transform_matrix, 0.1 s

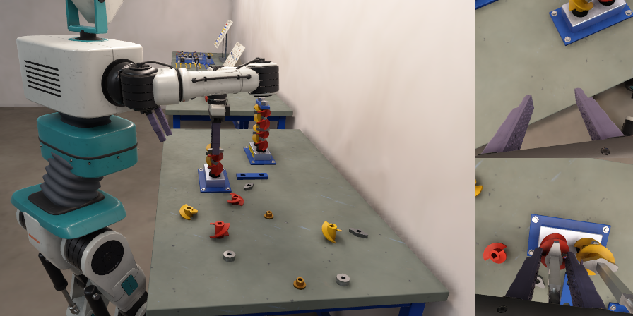R 447 -128 143, 0 0 -100, 69 72 0, 38. L 466 153 119, 22 -37 -90, -86 -51 0, 67. Base. Camera -541 -990 629, 74 57 -37, 62 -78 5
right matrix: -0.724 0.690 -0.003 0.447 0.690 0.724 0.002 -0.128 0.003 0.000 -1.000 0.143; gripper: 0.038
left matrix: 0.458 -0.862 0.215 0.466 -0.780 -0.506 -0.367 0.153 0.426 0.000 -0.905 0.119; gripper: 0.067
base: 0.000 0.000 0.000

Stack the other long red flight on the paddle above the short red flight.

right matrix: -0.728 0.685 -0.019 0.420 0.685 0.728 0.013 -0.115 0.023 -0.004 -1.000 0.146
